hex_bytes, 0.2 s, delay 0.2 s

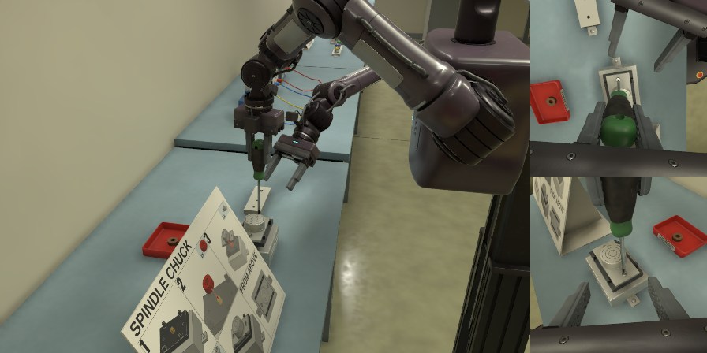R 35 579 1121, -51 61 -60, -77 0 64, 70. L -15 492 1078, 0 100 0, 89 0 -45, 31. Base. Camera 741, 0 45 89, 100 0 0

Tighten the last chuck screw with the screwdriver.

8008008008008008005CD7F87F57FE8037F6251FFF800800800
